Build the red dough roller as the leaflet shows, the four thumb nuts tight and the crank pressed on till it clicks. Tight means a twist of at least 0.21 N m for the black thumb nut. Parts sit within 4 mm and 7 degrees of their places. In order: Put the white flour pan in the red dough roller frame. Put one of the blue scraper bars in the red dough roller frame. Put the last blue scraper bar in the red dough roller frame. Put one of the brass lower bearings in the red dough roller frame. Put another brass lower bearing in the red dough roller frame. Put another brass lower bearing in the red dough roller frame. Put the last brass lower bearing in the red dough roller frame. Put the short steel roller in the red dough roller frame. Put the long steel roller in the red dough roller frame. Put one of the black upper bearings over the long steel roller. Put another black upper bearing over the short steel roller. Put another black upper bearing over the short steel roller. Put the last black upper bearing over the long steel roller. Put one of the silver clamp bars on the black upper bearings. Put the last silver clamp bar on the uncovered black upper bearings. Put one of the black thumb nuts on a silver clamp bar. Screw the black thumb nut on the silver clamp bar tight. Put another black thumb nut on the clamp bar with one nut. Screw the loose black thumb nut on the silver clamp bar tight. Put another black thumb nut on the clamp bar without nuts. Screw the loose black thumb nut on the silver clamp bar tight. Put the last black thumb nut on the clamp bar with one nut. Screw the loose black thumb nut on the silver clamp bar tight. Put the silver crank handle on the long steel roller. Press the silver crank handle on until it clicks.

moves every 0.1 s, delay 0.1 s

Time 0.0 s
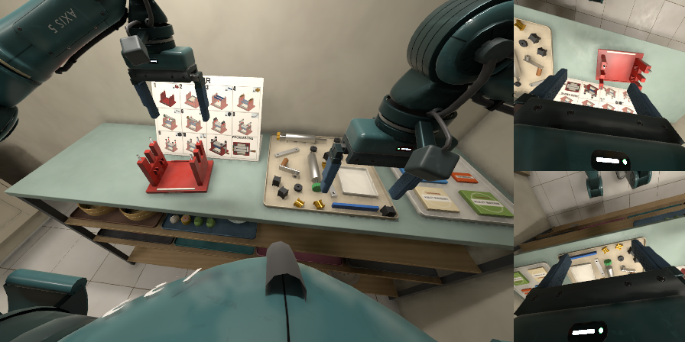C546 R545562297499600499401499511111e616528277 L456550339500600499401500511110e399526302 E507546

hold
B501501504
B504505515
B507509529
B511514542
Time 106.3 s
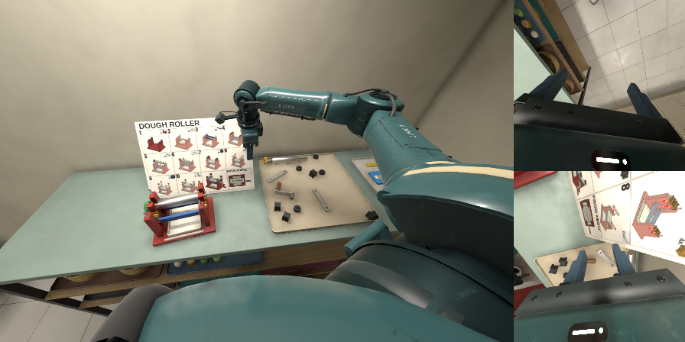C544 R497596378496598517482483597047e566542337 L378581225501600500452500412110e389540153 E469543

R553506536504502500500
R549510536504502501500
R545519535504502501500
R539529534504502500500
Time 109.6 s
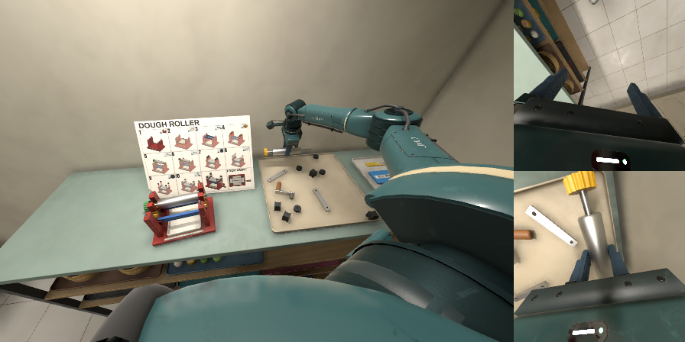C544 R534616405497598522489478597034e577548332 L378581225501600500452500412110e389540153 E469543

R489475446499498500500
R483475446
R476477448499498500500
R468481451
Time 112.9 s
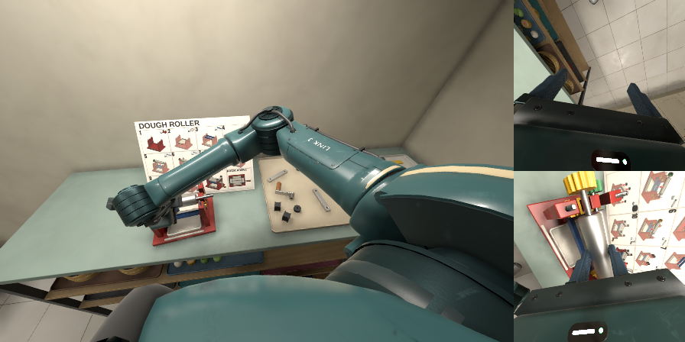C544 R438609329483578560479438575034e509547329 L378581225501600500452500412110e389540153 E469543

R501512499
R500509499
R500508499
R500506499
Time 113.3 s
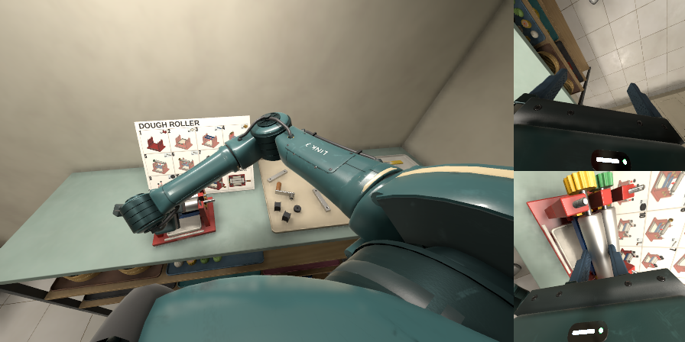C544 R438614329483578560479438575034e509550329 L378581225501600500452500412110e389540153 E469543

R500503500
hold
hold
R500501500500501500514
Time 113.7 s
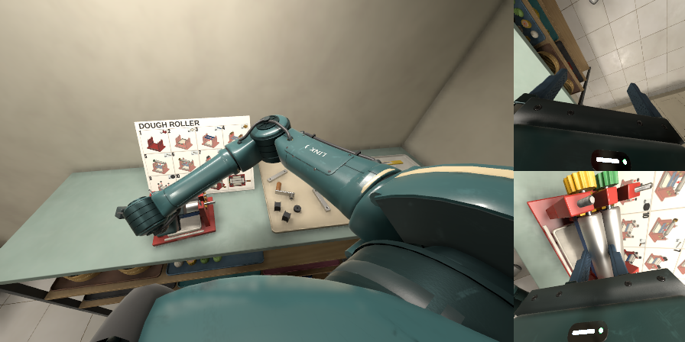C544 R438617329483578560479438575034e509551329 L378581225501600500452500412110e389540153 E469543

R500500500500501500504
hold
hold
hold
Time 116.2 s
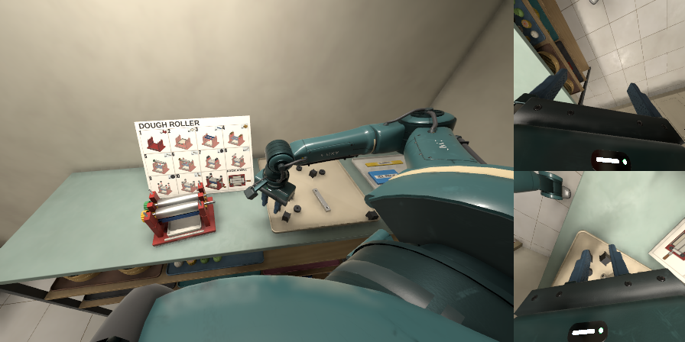C544 R514619332496600502419495558035e587547328 L378581225501600500452500412110e389540153 E469543

R535523506499491498500
R520521504499495498500
R507514502e501499500
R502506501500499499500
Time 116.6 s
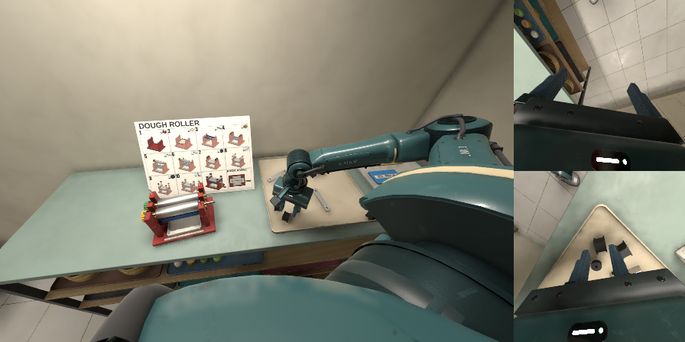C544 R527629334499600499413499549035e597547320 L378581225501600500452500412110e389540153 E469543

hold
R500500500500500500500
hold
R499503500
R497509501
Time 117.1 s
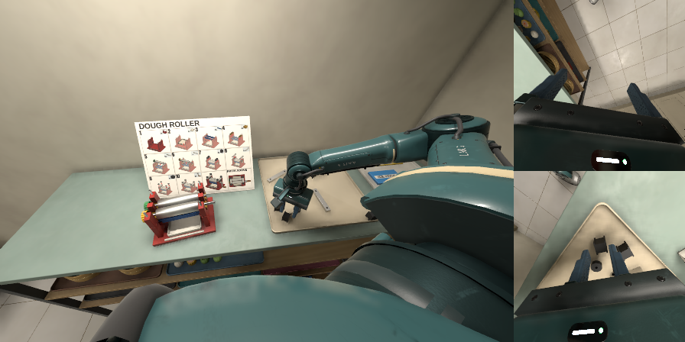C544 R527630334499600499412499548035e597547320 L378581225501600500452500412110e389540153 E469543

R497512501
R498511500
R500508500
R500504500
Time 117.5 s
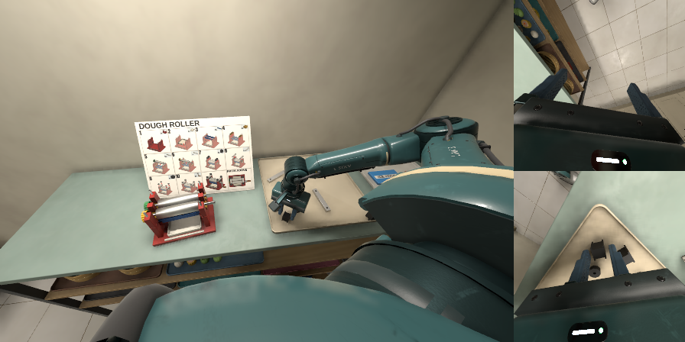C544 R526635334499600499412499548035e595549322 L378581225501600500452500412110e389540153 E469543

hold
hold
R500500500500500500466
hold
hold
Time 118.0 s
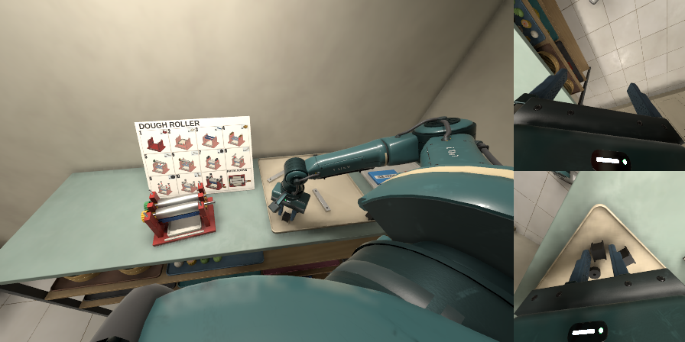C544 R526635334499600499412499548034e594549322 L378581225501600500452500412110e389540153 E469543

hold
hold
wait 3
R500487500
R499473500
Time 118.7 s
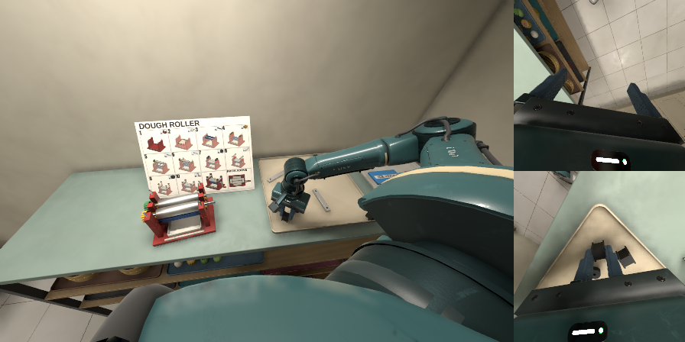C544 R526635334499600499412499548023e594549322 L378581225501600500452500412110e389540153 E469543

R492462500500497500500
R480458499500494500500
R465463499500489500500
R454471501500485500500e460494527
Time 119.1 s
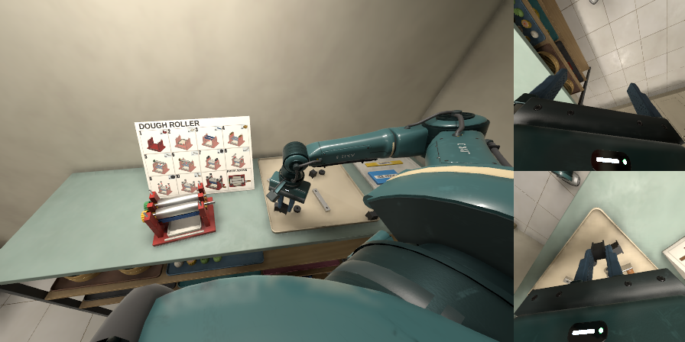C544 R521620334498600500410499544023e594546322 L378581225501600500452500412110e389540153 E469543

R447476501500484500500e451493529
R445478500500483500500e448497525
R445479498500483500500e447497520
R444479498500483500500e445493516 Le499499500
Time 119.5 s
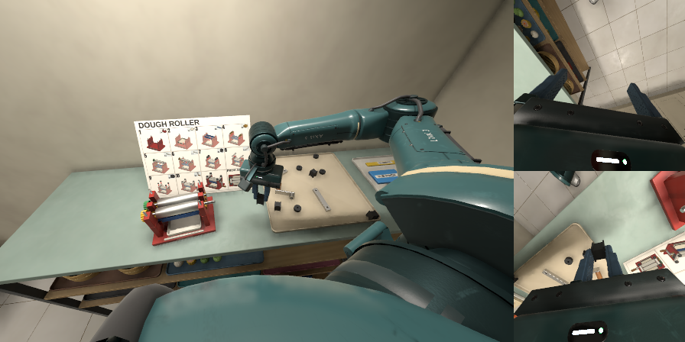C544 R499608334499600499402499521023e575543334 L378581225501600500452500412110e389540153 E469543

R444479500500483500500e445492512
R445479501500483501500e447491507
R445480501500483501500
R447485500500483500500
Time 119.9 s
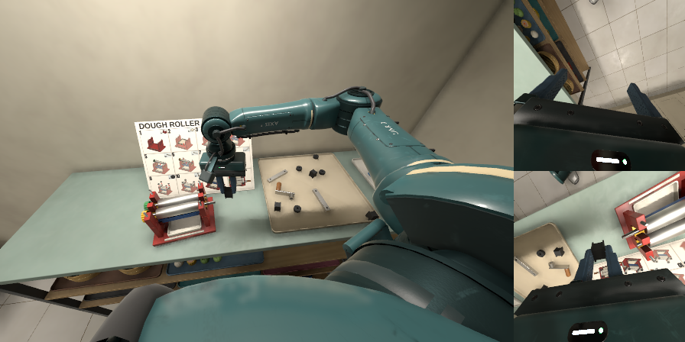C544 R474599333499600499400499496023e551540339 L378581225501600500452500412110e389540153 E469543

R456498500500486500500
R468511500501490501500
R484517501501495501500
R496517501
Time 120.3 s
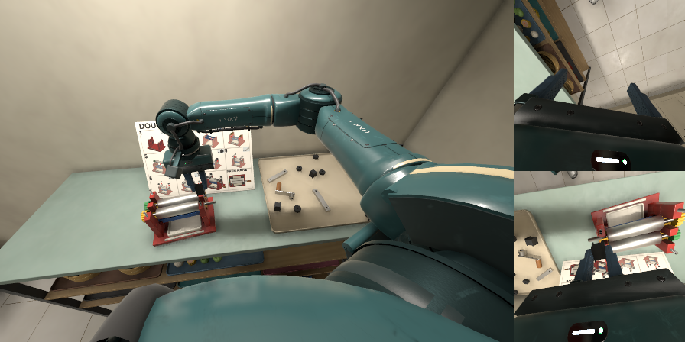C544 R455598333500600499403500474023e531540338 L378581225501600500452500412110e389540153 E469543

R501511501
hold
hold
hold
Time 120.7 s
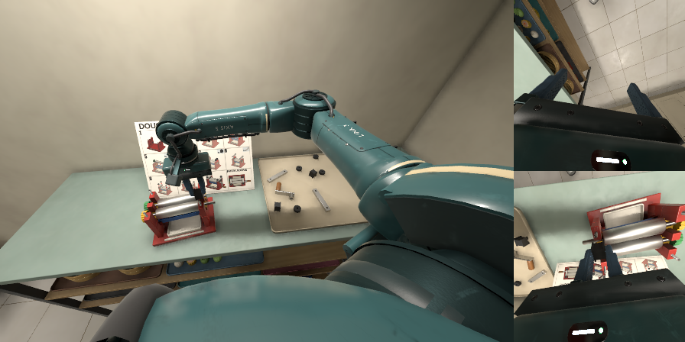C544 R454602333500600499404499473023e530542337 L378581225501600500452500412110e389540153 E469543

R501501500499500500500
R501503500
R500505500499499500500
R500506500
R500506500
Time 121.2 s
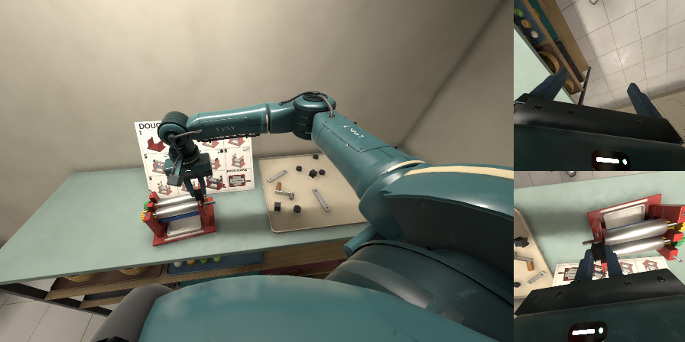C544 R454604333500600498404499473023e530543338 L378581225501600500452500412110e389540153 E469543

R500506500
R500506500
R500506501
R500506501
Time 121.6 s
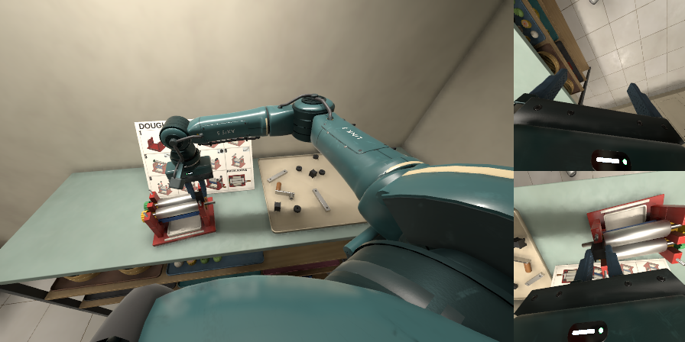C544 R454606333500600497404499473023e530544337 L378581225501600500452500412110e389540153 E469543

R500506501
R500505501
R500505501
R499506501
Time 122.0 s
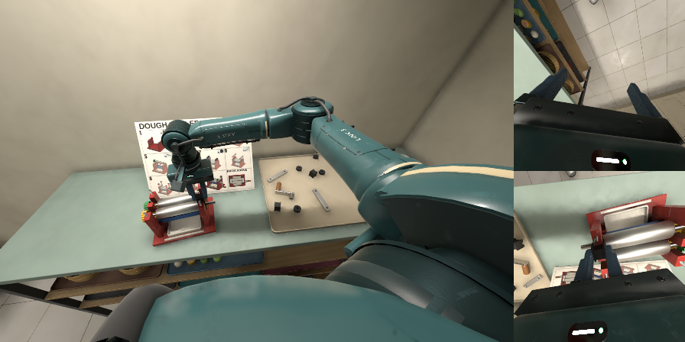C544 R454608333500600497404499473023e530546337 L378581225501600500452500412110e389540153 E469543

R499506501
R500506501
R500506501
R500506501
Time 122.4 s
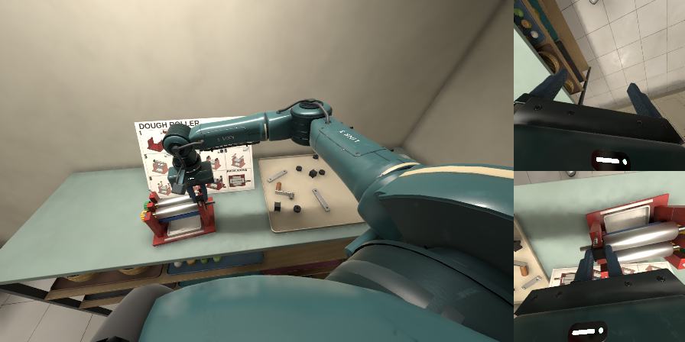C544 R454611333500600497404499473023e530547337 L378581225501600500452500412110e389540153 E469543

R500505501
R499504501
hold
hold
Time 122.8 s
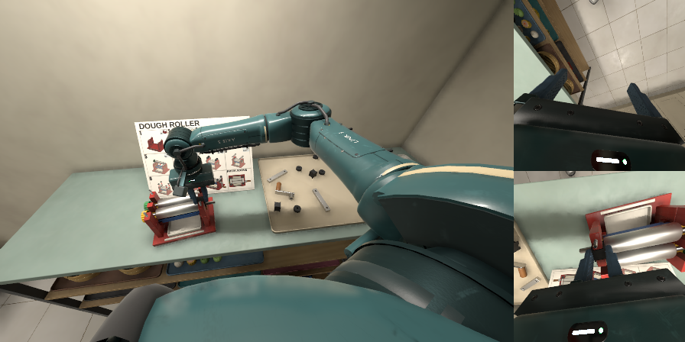C544 R454612333500600498404499473023e530547337 L378581225501600500452500412110e389540153 E469543

R500501501
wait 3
R500500500
hold
hold
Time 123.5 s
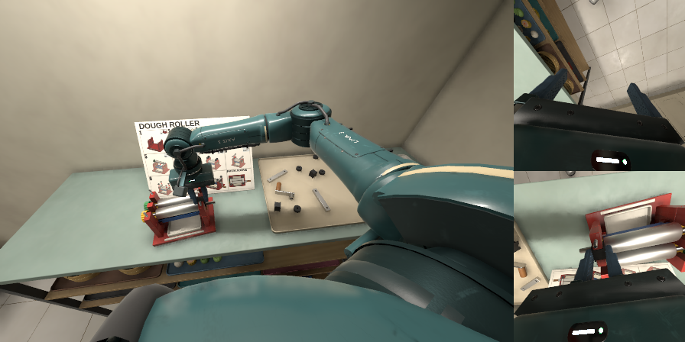C544 R454612333500600498404499473023e530547337 L378581225501600500452500412110e389540153 E469543

hold
R500500500500500500515
R500500500500500500509
hold
hold
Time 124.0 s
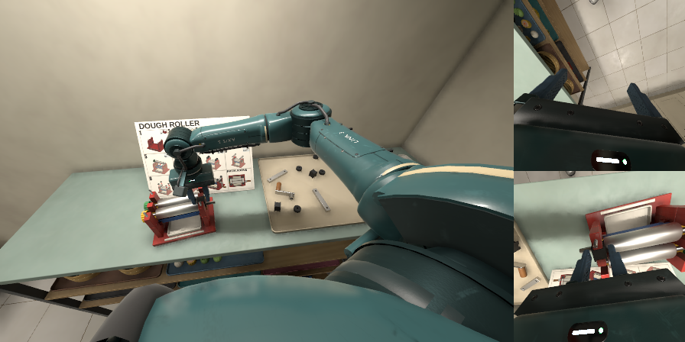C544 R454612333500600498404499473032e530547337 L378581225501600500452500412110e389540153 E469543

hold
R500491501
R500478502
R507464501500505500500
R519455500500512500503
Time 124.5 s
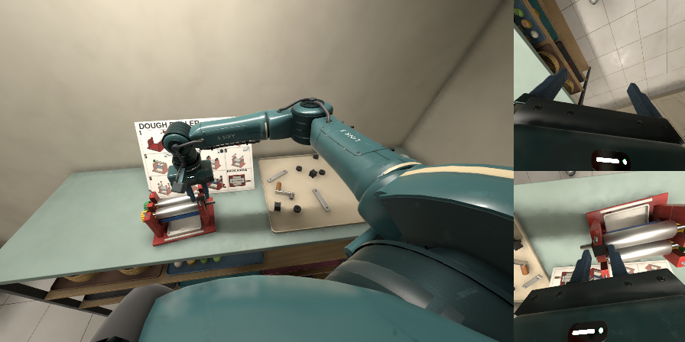C544 R454608333499600498404499473032e530545337 L378581225501600500452500412110e389540153 E469543

R533463500500520500500
R547481500500529500500
R553497500499533499500
R554505501499534499500
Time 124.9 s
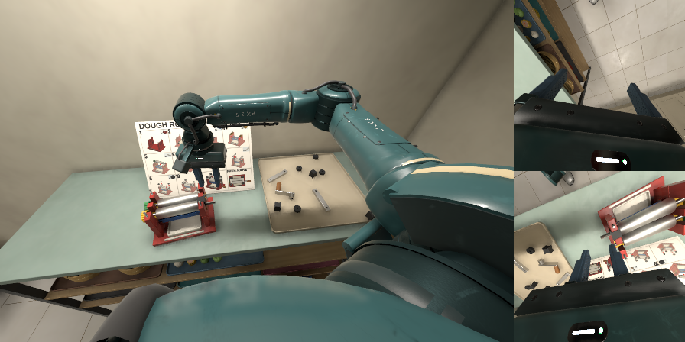C544 R468593334498600499400498502035e545538339 L378581225501600500452500412110e389540153 E469543

R554510501500535500500
R554513500500535500500
R554514499499534499500
R554514499499534499500
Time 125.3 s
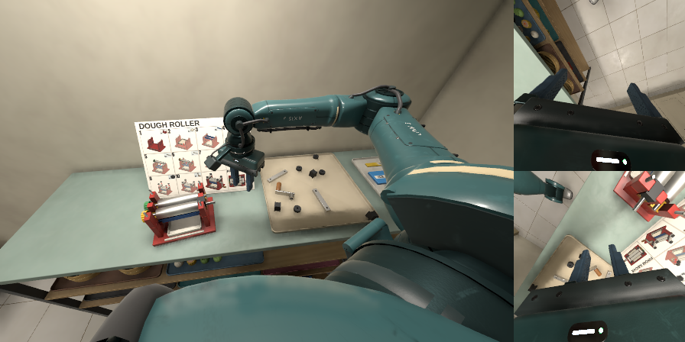C544 R492597335497600499415498552035e569540336 L378581225501600500452500412110e389540153 E469543

R555514500500534499500
R556513502500534499500
R556513502500534500500
R554513502500534500500
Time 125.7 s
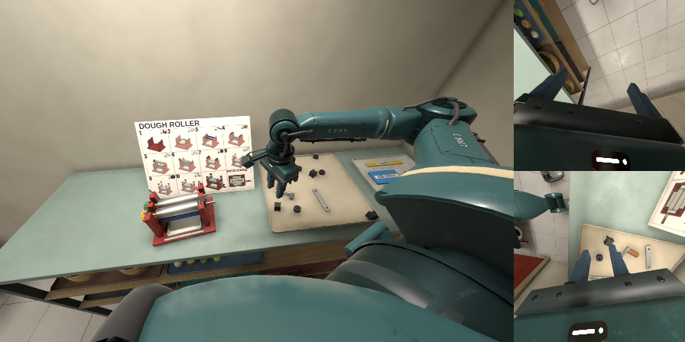C544 R514602335498600500446499584035e592542325 L378581225501600500452500412110e389540153 E469543

R553513501500534500500
R555514501500534499500
R555514500499534499500
R554514501500534500500e525493457
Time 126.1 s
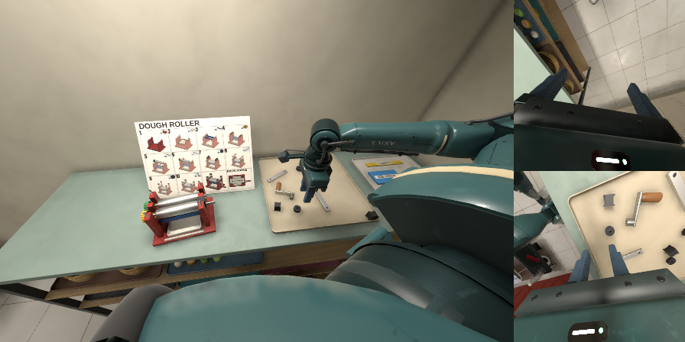C544 R543609335498600501503499600035e610540306 L378581225501600500452500412110e389540153 E469543

R554513502500534500500e522495457
R555512502500534500500e516495459
R555513501500534499500e512495464
R554513501500534499500
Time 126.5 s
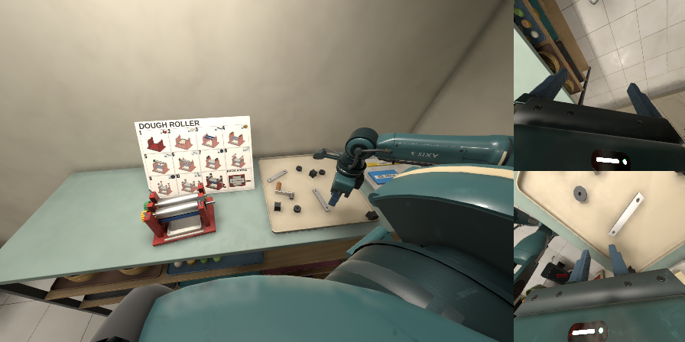C544 R567614335498600502552500585035e620537287 L378581225501600500452500412110e389540153 E469543

R553512501500534500500
R554513498500534500500
R551516498500532499500e503500481
R547520500500529499500
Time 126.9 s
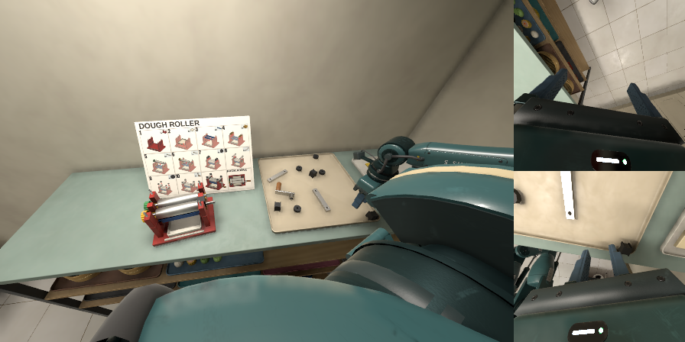C544 R588619334499600502585500553035e623535274 L378581225501600500452500412110e389540153 E469543

R535520501500521500500
R520518500500512500500
R508513500500505499500
hold
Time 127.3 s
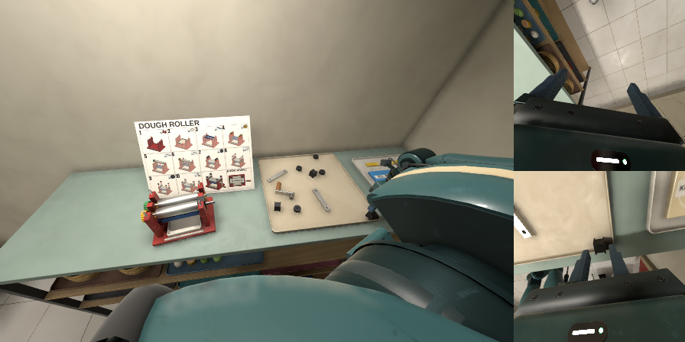C544 R606627333500600501599500517035e623535272 L378581225501600500452500412110e389540153 E469543

R500501500500500500500
hold
hold
R499500499500501500500
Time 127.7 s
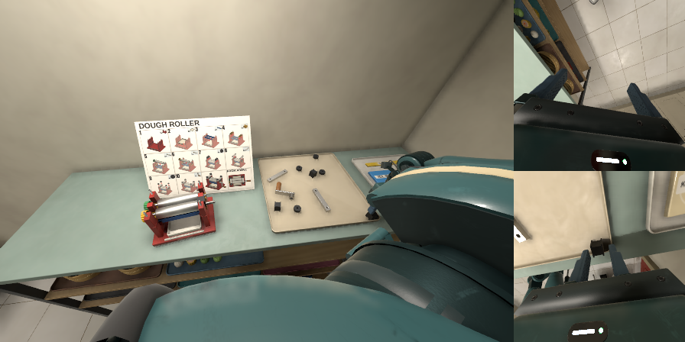C544 R607630333500600501599499514035e623535272 L378581225501600500452500412110e389540153 E469543

R497501497500502500500
R497504497500502500500
R499509499
R500511500
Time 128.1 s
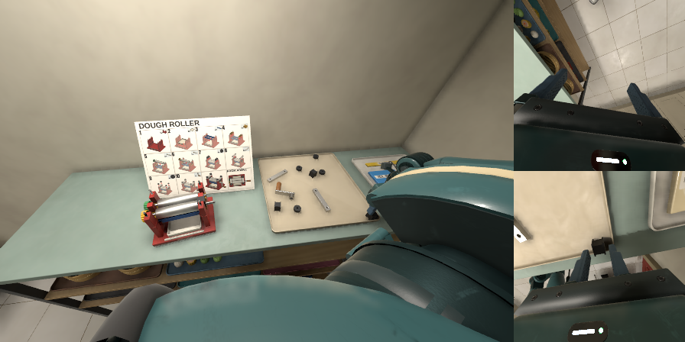C544 R606631332500600501599499512035e623535272 L378581225501600500452500412110e389540153 E469543

R500509500
R500506500
hold
hold
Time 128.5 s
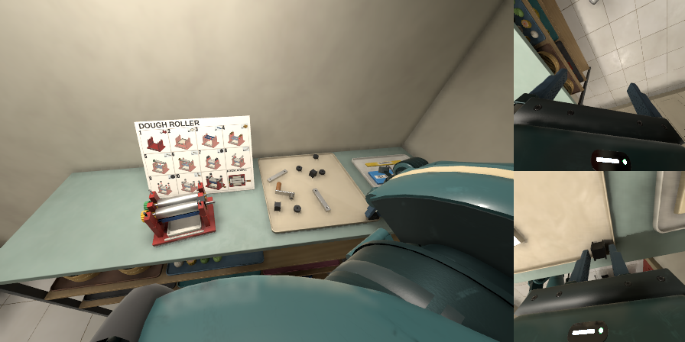C544 R606635332500600501599499512035e623536275 L378581225501600500452500412110e389540153 E469543

R500499500500500500466
hold
hold
hold
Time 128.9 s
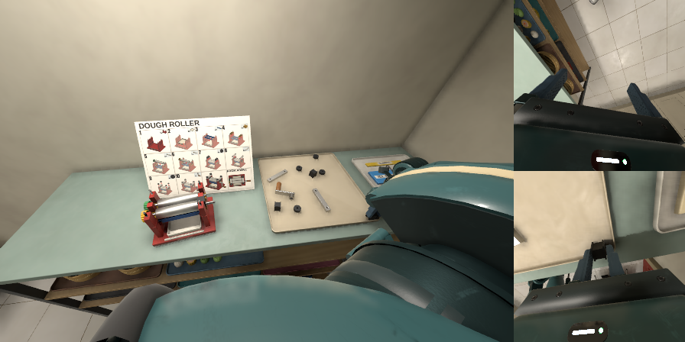C544 R606635332500600501599499512026e623536275 L378581225501600500452500412110e389540153 E469543

hold
hold
R500490501e501501494
R500480501e502500487
R499473500
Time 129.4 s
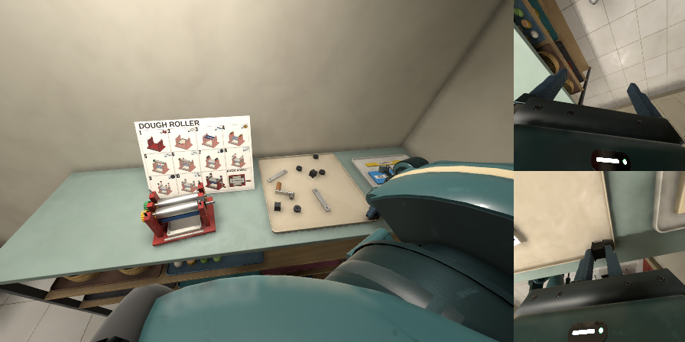C544 R606633332501600501599499512023e623536273 L378581225501600500452500412110e389540153 E469543

R499470500
R500476500
R500485500
R500493500
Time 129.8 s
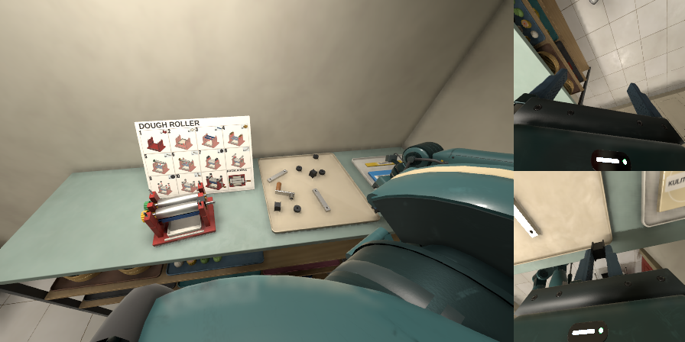C544 R606622332501600502599499512023e624534268 L378581225501600500452500412110e389540153 E469543

hold
hold
B500500501
B502499511
B505497528
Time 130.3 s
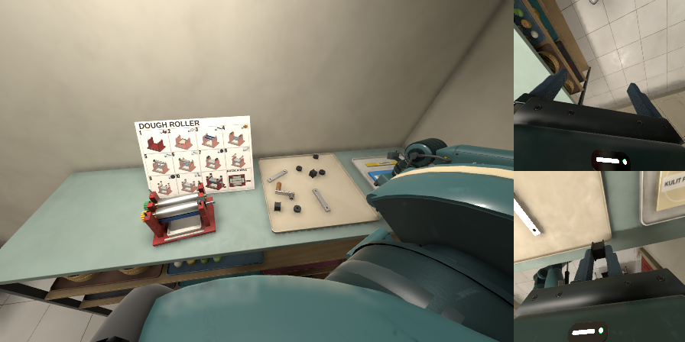C544 R606620332500600501599499512023e624534267 L378581225501600500452500412110e389540153 E469543

B508495545
R500500501 B509494554
B509494553
B508495544
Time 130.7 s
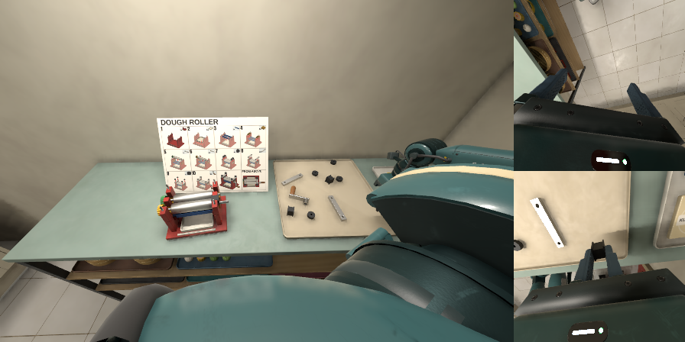C544 R606620332500600501599499512023e623534271 L378581225501600500452500412110e390540151 E469543

B505497528
hold
hold
hold
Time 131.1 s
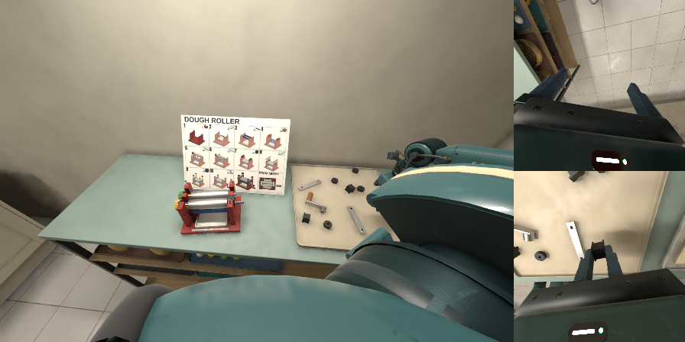C544 R606620332501600501599499512023e624534267 L378581225501600500452500412110e389540152 E469543

hold
hold
hold
R492490501
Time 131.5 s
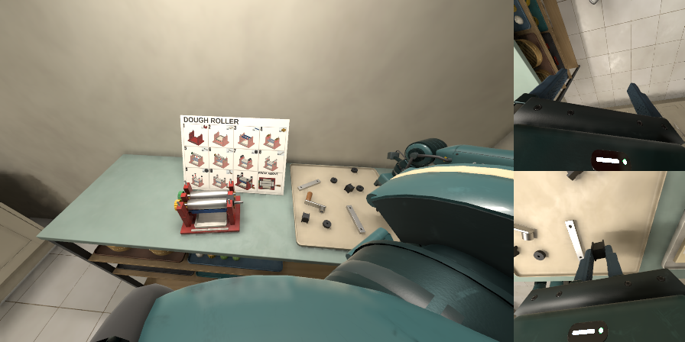C544 R606620332500600501599499512023e624534267 L378581225501600500452500412110e389540153 E469543

R482481502
R466479501
R452483502500501500500
R445487504e498506524
